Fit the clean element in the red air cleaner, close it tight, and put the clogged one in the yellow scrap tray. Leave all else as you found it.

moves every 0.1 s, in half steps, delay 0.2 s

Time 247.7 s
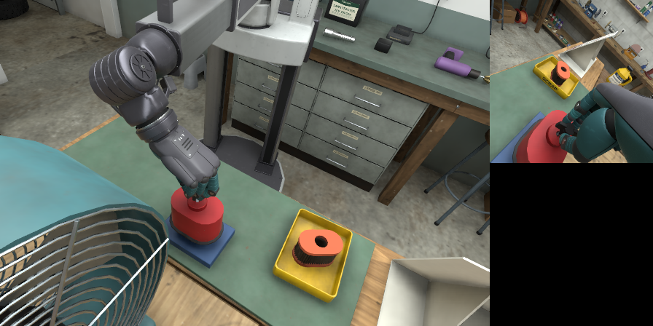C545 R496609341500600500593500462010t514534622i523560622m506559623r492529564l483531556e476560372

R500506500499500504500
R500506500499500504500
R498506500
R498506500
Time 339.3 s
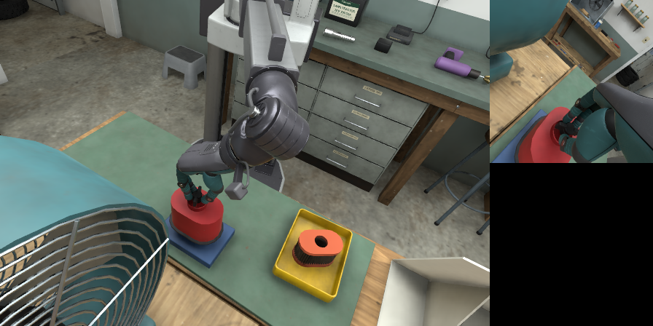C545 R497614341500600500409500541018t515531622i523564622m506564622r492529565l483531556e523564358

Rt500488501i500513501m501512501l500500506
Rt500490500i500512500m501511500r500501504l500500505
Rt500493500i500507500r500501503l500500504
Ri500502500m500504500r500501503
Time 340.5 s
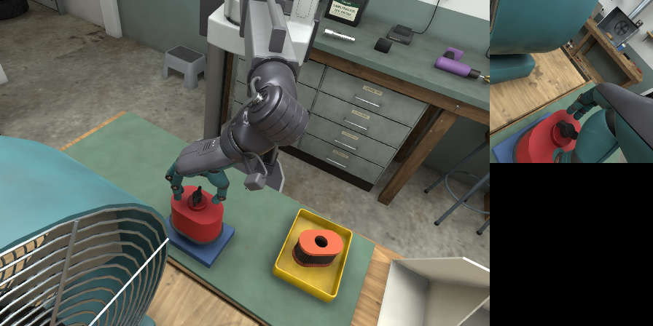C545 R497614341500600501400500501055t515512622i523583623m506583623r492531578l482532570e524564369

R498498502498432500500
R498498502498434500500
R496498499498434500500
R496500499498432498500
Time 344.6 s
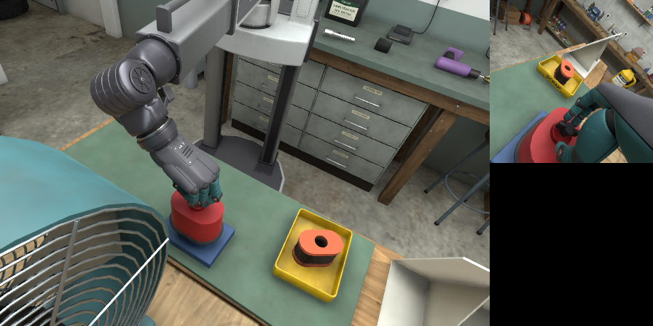C545 R496614341500600500594500466030t515522622i523567623m506567623r492531578l482532570e475564371

Rt500505500i500495499m500495500
Rt500505500i500496499m500495500
Rt500505500i500502501m500499500
Rt500505500
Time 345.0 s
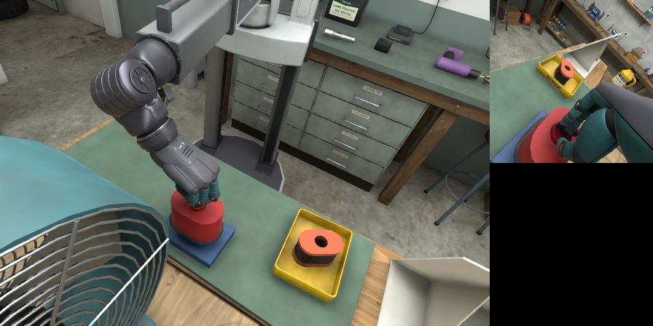C545 R496614341500600500594500466018t515528622i524561622m506561623r492531578l482532570e476564371

Rt500505500m500501499
Rt500505500i500501500
Rt500503500
Rt500505498i500496499m500495498r500500499l501500499
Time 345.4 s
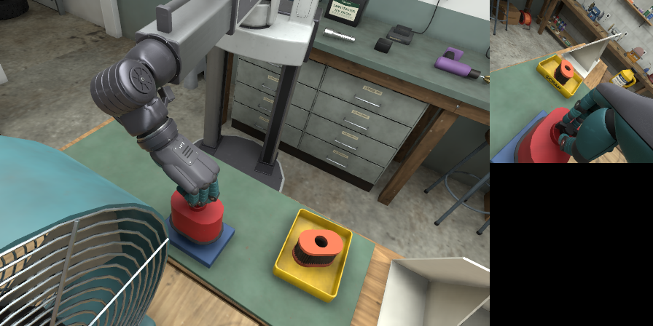C545 R496614341500600500594500466013t515534622i524563623m506562623r492531578l482532570e475564371

Rt501509496i499494498m500492497r500499496l501499496
Rt501511496i499493499l502499496
Rt501513495m499492497r500499496l502499496
Rt501514495i499494499r500499496l502500496
Rm499492497r500499496l501499496
Rr500499496l501499496
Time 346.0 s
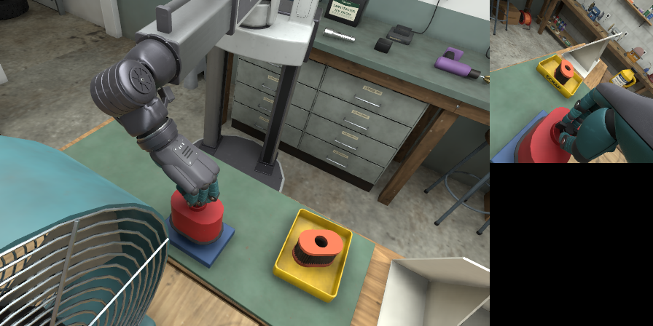C545 R496614341500600500594500466010t516535622i523560622m506560622r492530575l483531566e475564371

Rr500499496l500499496
R498498500500502500500r500499496
R498498500500508500500r500499496l500500498
R500498500500516500500r500499496l500501498
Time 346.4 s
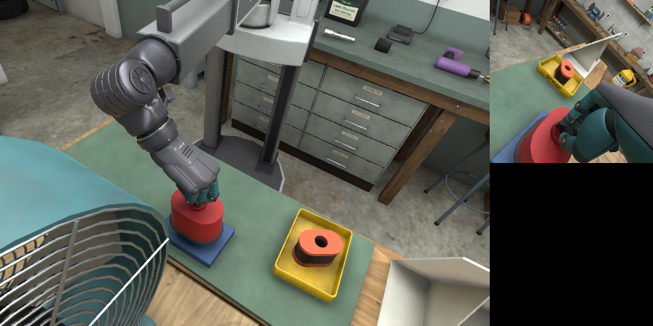C545 R496614341500600500594500465010t515535622i523560622m506559622r492529570l484530561e476564372

R500498500500526500500
R498498500500534500500r500500496l500501498
R498498500500538500500
R500498500500538500500
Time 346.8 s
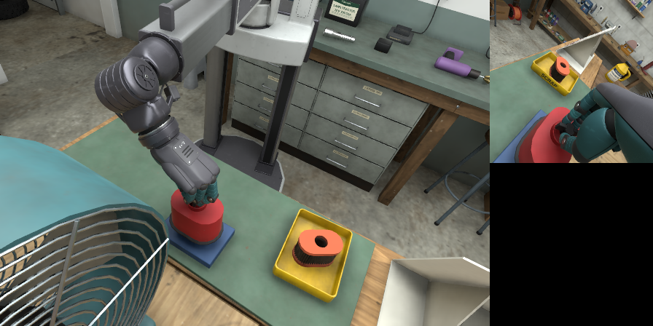C545 R496614341500600500588500453010t515535622i523559622m506559623r492528566l483531558e477564376

R500498500500538500500
R498498500500538500500
R498498500498538500500t502515494r500501498
R498498502498538500500
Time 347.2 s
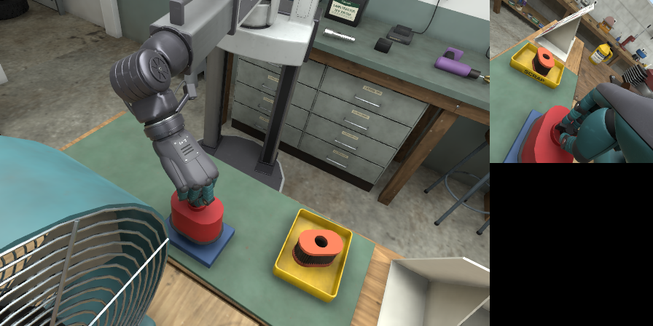C545 R496614341500600501572500430010t515535622i523559622m506559623r492528565l483531556e481564383

R498498502500538500500
R498498500500538500500
R498498500500538502500t502515494i499495499
R498498500500538502500
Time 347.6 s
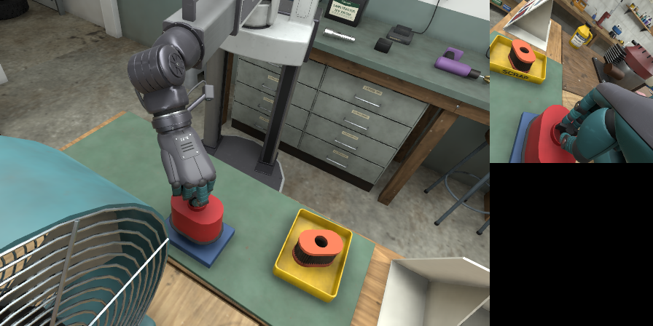C545 R496614341501600500550500413009t514535622i523559622m506560623r492529564l483531556e486564388

R498498500500538500500
R498498500500538500500
R498498500500538500500
R498498500500540500500
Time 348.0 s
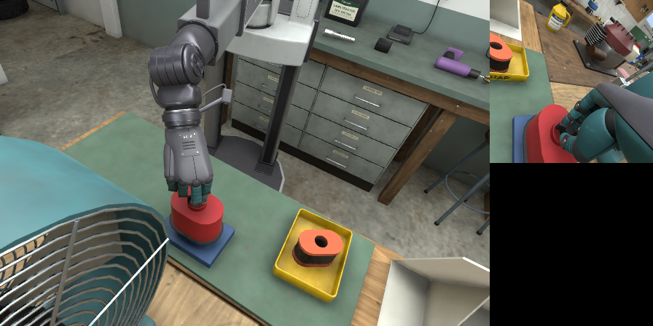C545 R496614341501600500524500403009t514535622i523559622m506560623r492529564l483531556e492564392

R498498500500540500500
R498498500500538502500
R498498500500538502500
R498498500500538500500
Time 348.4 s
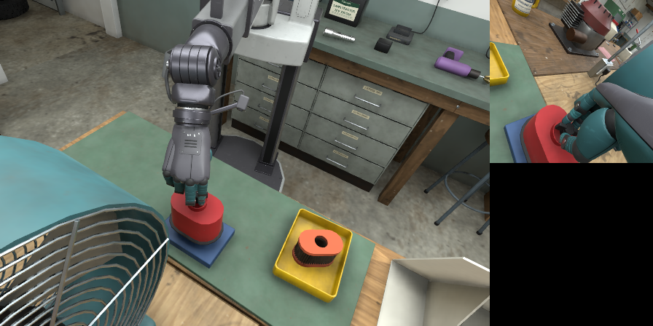C545 R496614341501600500496500400009t514535622i523559622m506560623r492529564l483531556e498564394

R498498500500538500500
R498498500500538500500
R498498500500538500500
R498498500502538500500
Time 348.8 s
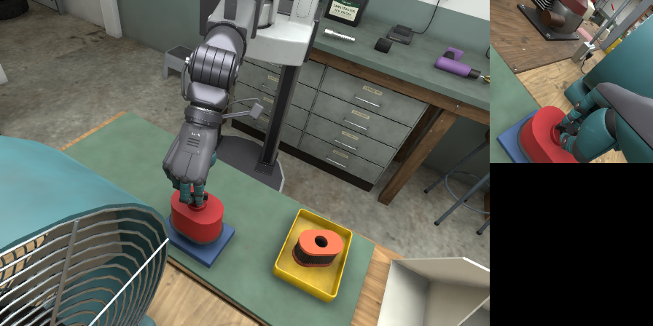C545 R497614341500600500469500405009t514535622i523559622m506560623r492529564l483531556e505564394

R498498500502538500500t503515494
R498498500500538500500
R498500502500538500500
R498500500500538500500
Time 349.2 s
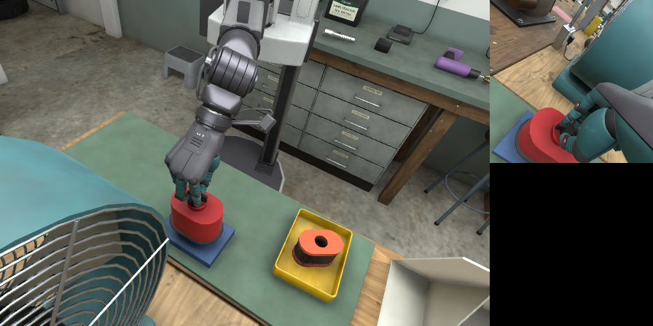C545 R497614341500600500444500417009t515535622i523559622m506560623r492529564l483531556e511564391

R498498500502540500500
R498498500502540500500
R498498500500538500500m500493497
R498498500500538500500
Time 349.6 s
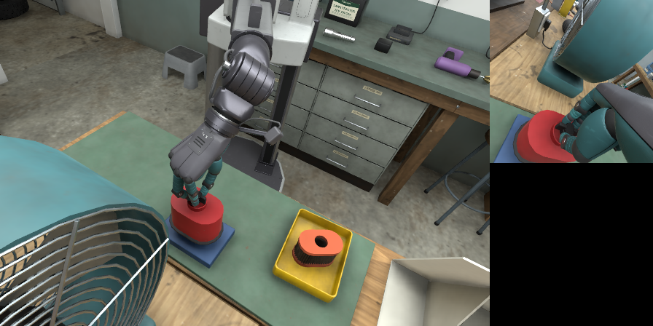C545 R497614341500600500423500437009t515535622i523559622m506559623r492529564l483531556e517564386

R498498500502538500500
R498498500502538500500
R498498500500538500500
R498498500500538500500
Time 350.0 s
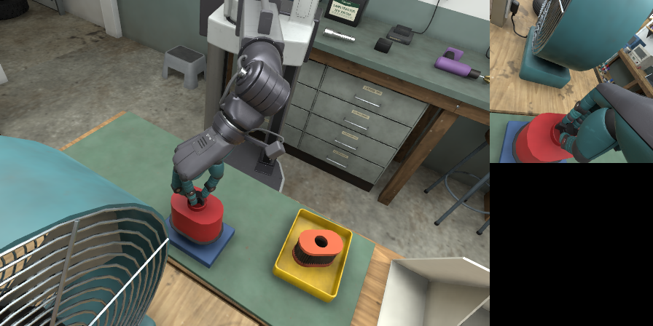C545 R497614341500600500408500460009t515535622i523559622m506560623r492529564l483531556e521564380

R498498500500538500500
R498498500502538500500
R498498500502538500500t503516494i499494499m500492497
R498498500500538500500t503515494
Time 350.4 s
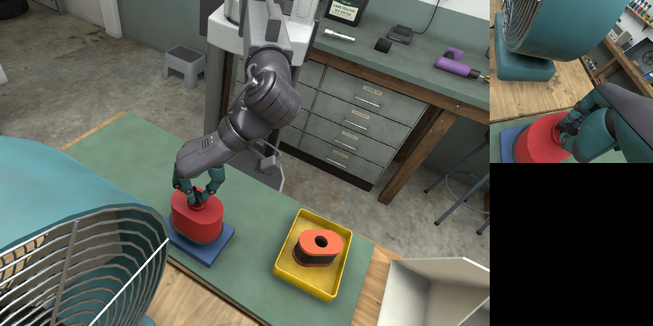C545 R497614341500600500401500487009t515535622i523559622m506560623r492529564l483531556e523564373

R496498499500538500500
R496498501500538498500i499495499
R498498500500538498500
R498498500502536500500t503517493i499494499m499492497
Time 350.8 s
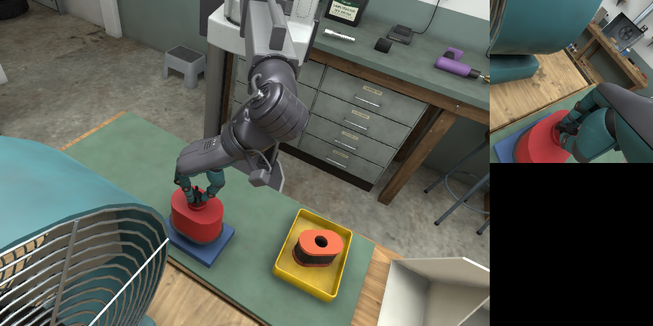C545 R497614341500600500401500515009t515535622i523559622m507559623r492529564l483531556e524564365

R498498500502530500500t502515494i499495499m499493497
R498498502500522500500
R498498502500512500500
hold
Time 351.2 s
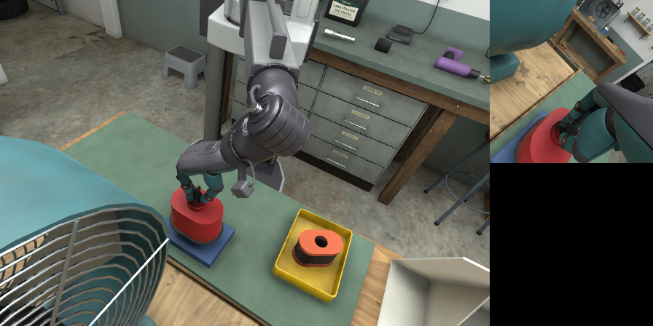C545 R497614341500600500407500538009t515535622i523559622m506559623r492529564l483531556e523564359

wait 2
Rt503516494m500492497
Rt501508497i500497499m500496498
Rt499500500i500499500m499500500r500500499
Rt500499500i500501500m500501500r500500499
Rm500501500r499500500
Rt500500499i500501501m500501500r499500500
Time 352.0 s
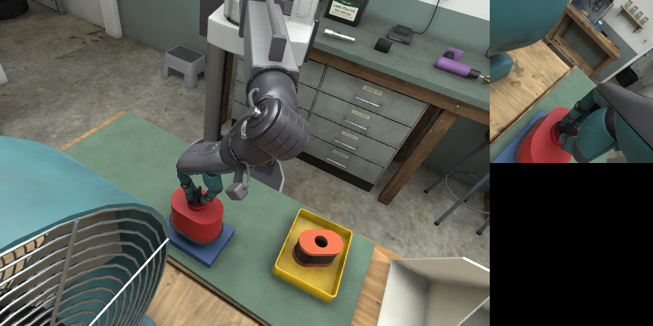C545 R497614341500600500409500541013t515533622i524561623m506561623r492529564l483531556e523564358

Rt500499500i500501501m500502500r500501500
Rt500495500i499506501m500505500r500500501l500500501
Rt500491500i500513501m500508500r500500503l500500502
Rt500490500i500512500m500511500r500499507l500500507
Rt500489500i500510500m500511500r499501510l500500510
Rt500489500i500509499m500511500
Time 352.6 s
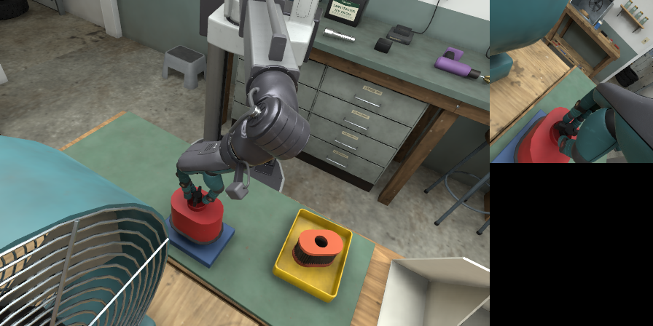C545 R497614342500600500409500541026t515527622i523569624m506567623r492529566l483531558e523564358

Rt500490500i500509499m500510500r499502505l500501506
Rr500501503l500501505
Rt500497500i500503500r500501502l500501502
Rl500501502
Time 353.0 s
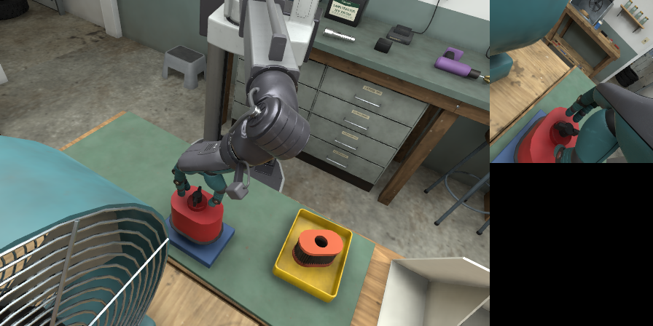C545 R497614342500600500409500541051t515514622i524581623m506580623r491530576l482531567e523564358

Rr500500501l500501502
R498500500500494498500
R496500499500484498500
R496500499500466500500
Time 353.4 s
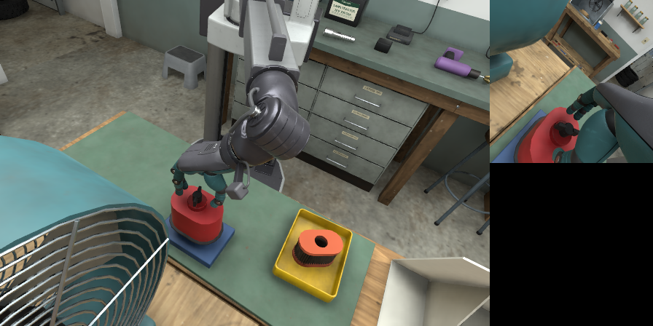C545 R497614341500600501408500539055t515513622i524583623m506582623r492531578l482532570e523564359

R498500500498448500500r500500499
R498500502498438500500
R498500502498434500500
R498500502500432500500
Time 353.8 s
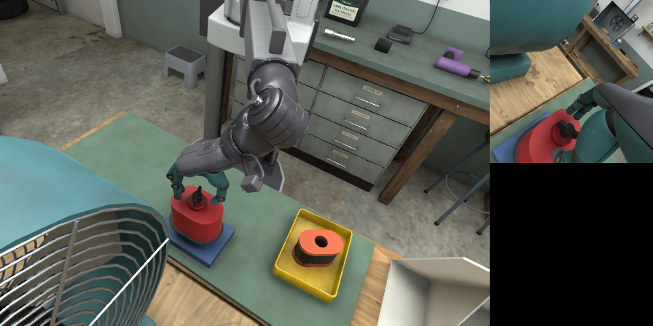C545 R497614341500600500400500507055t515513622i524583623m506582623r492531578l482532570e523564368

R498498500500432500500
R498498500498432500500
R498500500498434500500
R498500500498434500500
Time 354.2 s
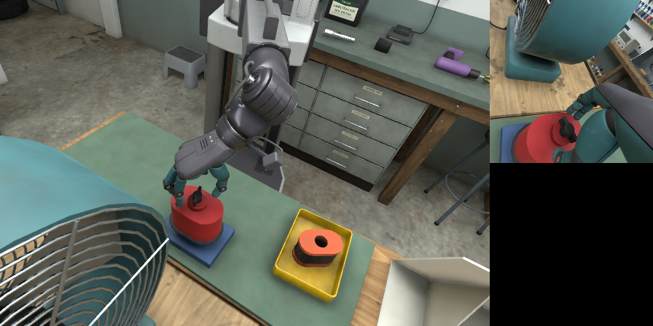C545 R497614341500600501409500460055t515513622i524583623m506582623r492531578l482532570e520564380

R498500500498432498500
R498500502498432498500
R498498502498434500500
R498498500498434500500
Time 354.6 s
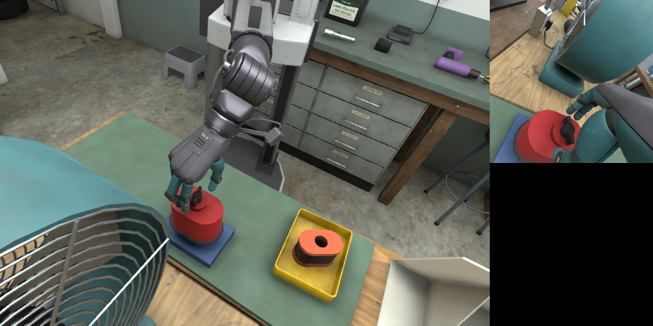C545 R497614341500600501438501421055t515513622i524583623m506582623r492531578l482532570e512564390

R498500500498432498500
R496500499498432498500
R494500499500434498500
R496500499500434498500
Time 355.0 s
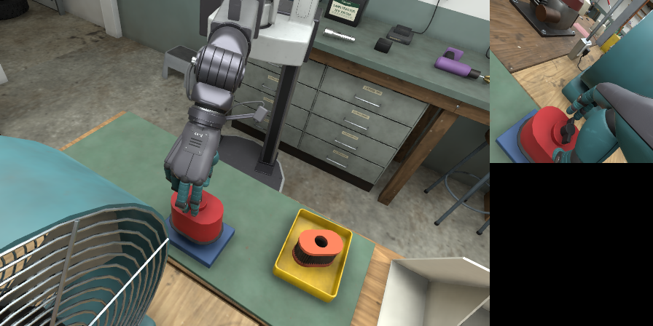C545 R497614342499600500482500402055t515513622i523583623m506582623r492531578l482532570e502564394

R498500500500432498500
R498500500498432498500
R498498498501432496500
R498500500500432498500
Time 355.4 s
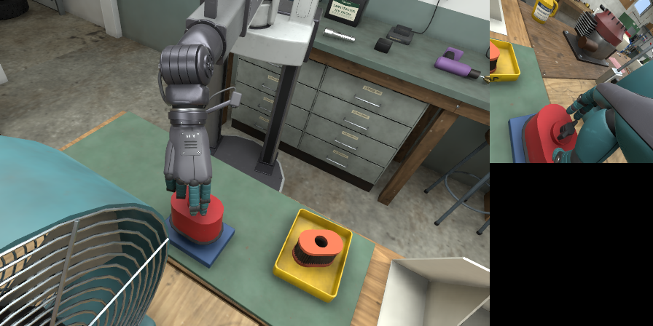C545 R496614342499600500529500404055t515513622i524583623m506582623r492531578l482532570e490564391

R496500499500432498500
R498500500500432498500
R498498498500432498500
R498500498500440498500
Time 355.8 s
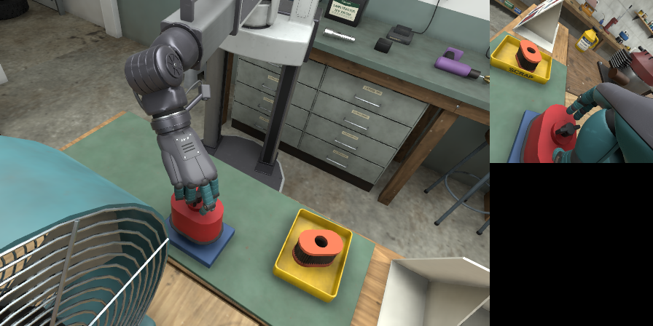C545 R496614342499600500571500429055t515513622i524583623m506582623r492531578l482532570e481564383

R496500499502452498500
R498500500502464498500
R498498500502474498500
R500500500502486498500
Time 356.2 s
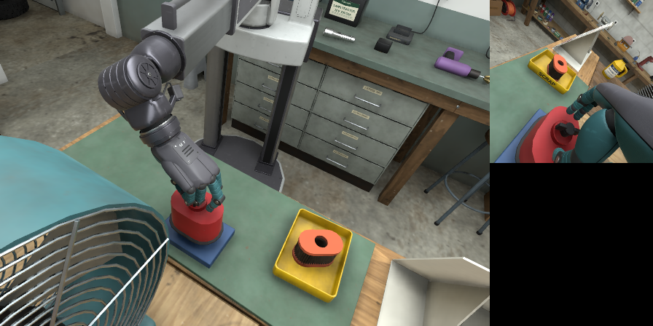C545 R496614341500600499591500459055t515513622i524583623m506582623r492531578l482532570e476564374

hold
R500500500500498500500
R498500500
hold
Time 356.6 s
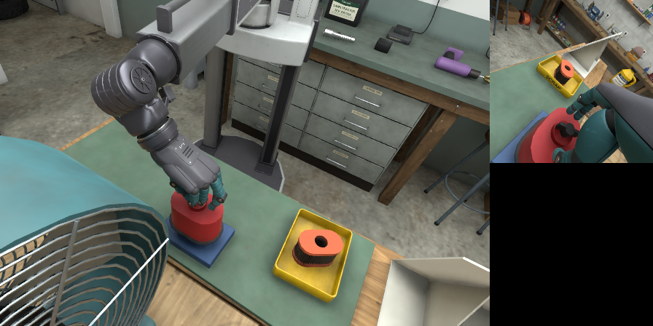C545 R496614341500600500594500465055t515513622i524583623m506582623r492531578l482532570e476564372

Rt500503500i500498500m500496500
Rt500505500i500497500m500495500
Ri500497500m500495500
Ri500497500m500494500
Ri500497500m500494500
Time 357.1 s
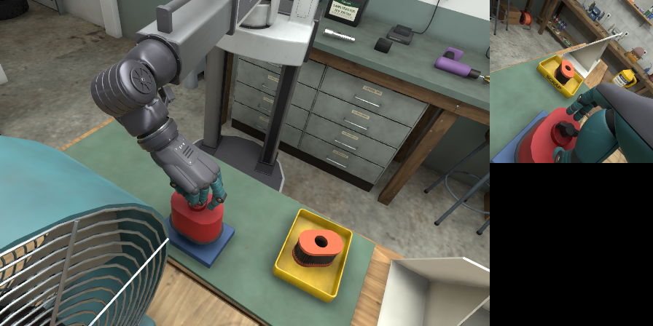C545 R496614341500600500594500466049t515516622i523581623m506579623r492531578l482532570e476564371

Rt500501500i500497500m500494500
Rt500501500i500496500m500494500
Rt500502500i500495500m500494500
Rt500504500i500494500m500494500
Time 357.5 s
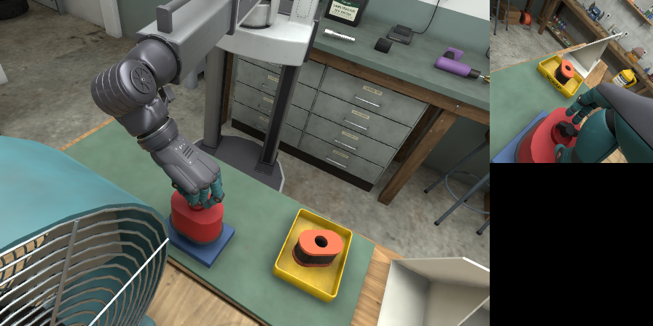C545 R496614341500600500594500466041t515518622i523577623m506572623r492531578l482532570e476564371

Rt500504500i500494500m500494500
Rt500505500i500493500m500494500
Rt500505500i500493500m500494500
Rt500505500i500493500m500494500
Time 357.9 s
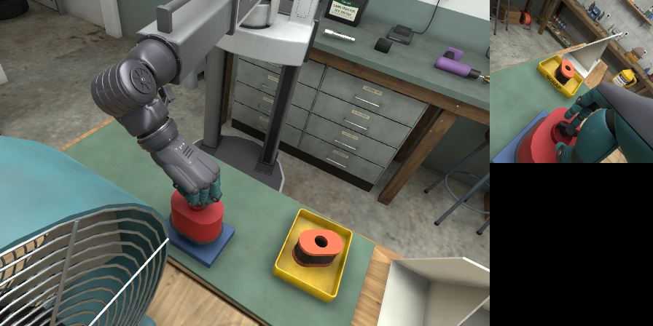C545 R496614341500600500594500466031t515522622i523570623m506564623r492531578l482532570e476564371

Rt500505500i500493499m500494500
Rt500505500i500494499m500499499
Rt500505500i500495499
Rt500505500i500498500
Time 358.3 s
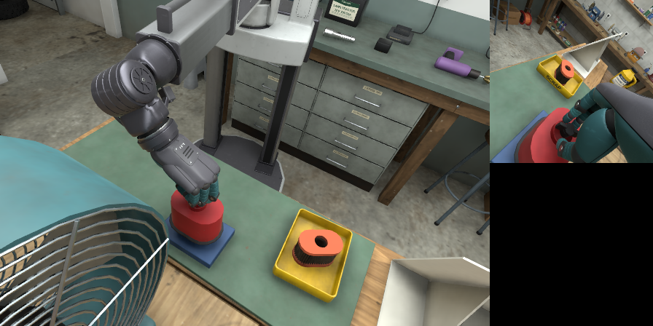C545 R496614341500600500594500466020t515526622i524563623m506560624r492531578l482532570e476564371

Rt500505500i500502501
Rt499506500
Rt499505500i500501500
Rt500504498i500497499m500497499
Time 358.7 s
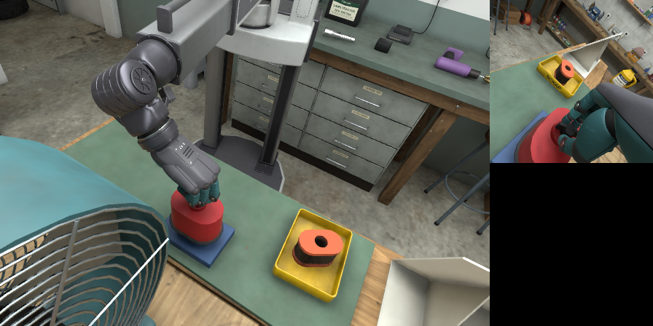C545 R496614341500600500594500466013t516533622i524561623m506561623r492531578l482532570e476564371

Rt501511495i499493498m500493497r500499497l501499498
Rt502518492i498489497m500489495r500499496l501499496
Rt502517493i498491498r500499496l502499496
Rt501513495i499494499m500492497r500499496l502499496
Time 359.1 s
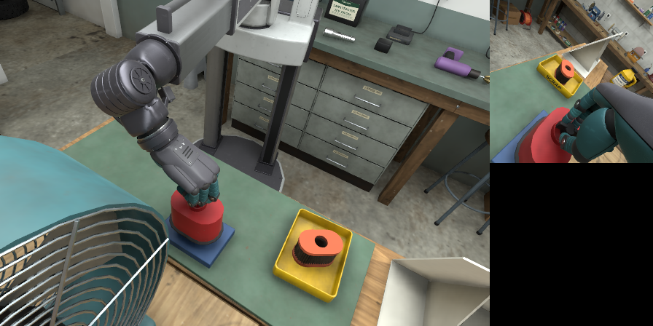C545 R496614341500600500594500466009t515535622i524559622m506560623r492531577l482532568e476564371

Rr500499496l502500496
Rr500499496l501499496
Rr500499496l501499496
Rr500499496l500499496
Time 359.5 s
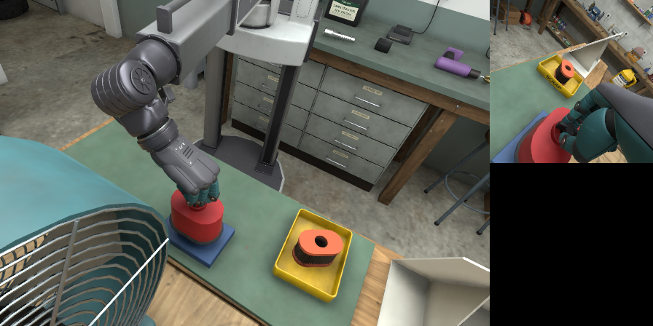C545 R496614341500600500594500466009t516535622i524559622m507560623r492529572l484531563e476564371

R498498500500504500500
R500498500500512500500r500499496
R500498500500522500500t501514495r500499496l500501499
R498498500500530500500
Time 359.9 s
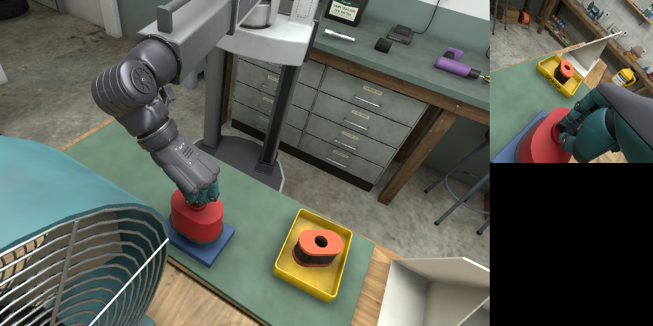C545 R496614341500600500593500462009t516535622i524559622m507560623r492528569l484530559e476564372

R498498500500536500500
R498498500500540500500t503514495r500500497l500501499
R498498500500540500500
R498498500500538500500
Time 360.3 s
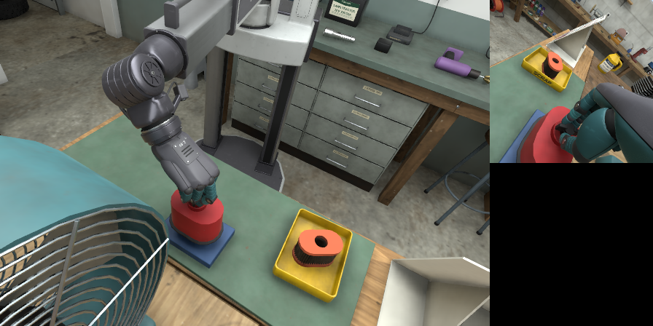C545 R496614341500600500580500440009t515534622i524558622m507560623r492528566l483531557e478564379

R498498500500538500500
R498498500498538500500
R498498502498538500500
R498498502500540502500
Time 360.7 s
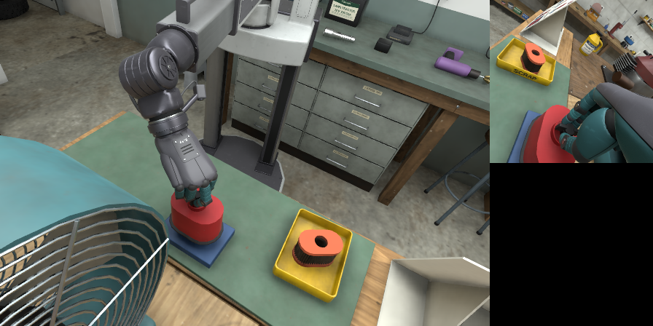C545 R496614341501600500561500421009t515534622i524558622m507560623r492528565l483531556e482564385

R498498500500540502500
R498498500500538500500t503514495m499492496r500501498
R498498500500538500500
R498498500500538500500t504514495
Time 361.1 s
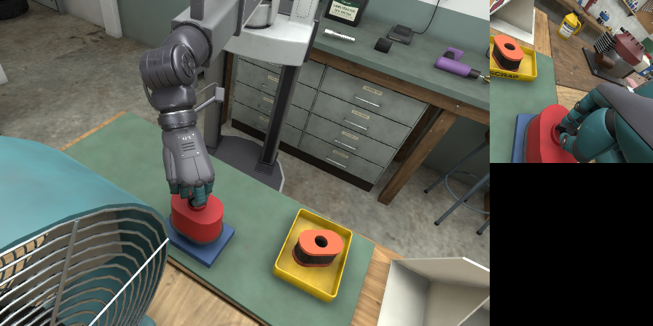C545 R496614341501600500536500407009t515535622i524558622m507560623r492528564l483531556e488564390

R498498502500538500500
R498498502500538500500
R498498500500540502500
R498498500500540502500t503516493i499494498m499491496
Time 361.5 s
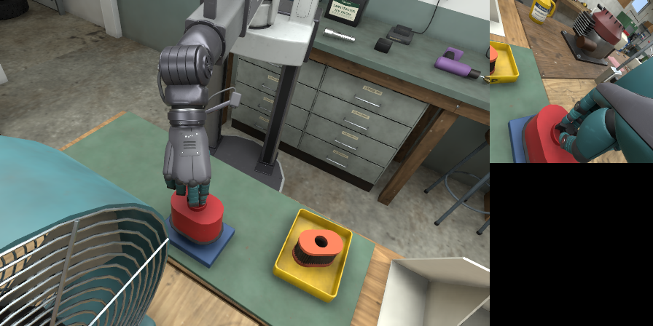C545 R496614342501600500509500400009t516535622i524559622m506560623r492528564l483531556e494564393

R498498500500538500500t502514495i499495499m499492497
R498498500500538500500
R498498500500538500500m500493497
R498498500500538500500
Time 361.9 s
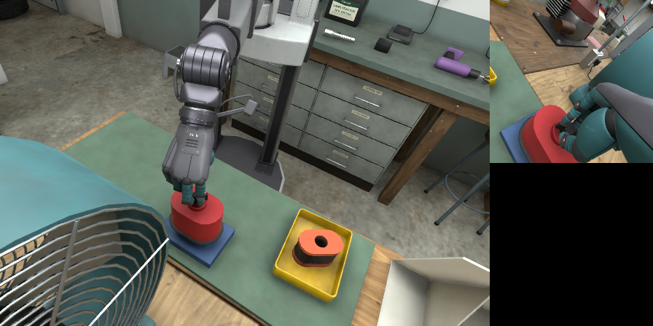C545 R496614342501600500481500402009t516535622i524559622m505559623r492528564l483531556e501564394

R498498500500538500500
R498498500502540500500
R498498500502540500500
R498498500500538502500
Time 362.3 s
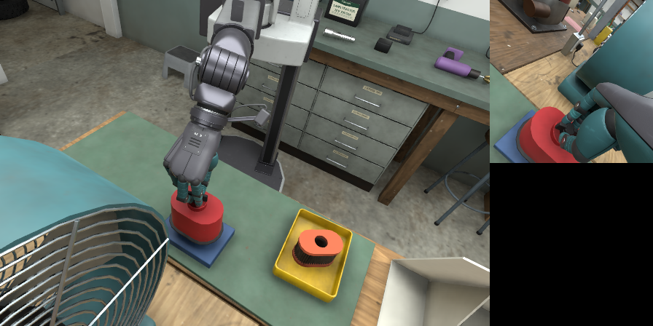C545 R496614341501600500457500409009t516535622i524559622m506559623r492528564l483531556e506564394

R498498500500538502500
R498498500500538500500
R498498500500540500500
R498498502500540500500
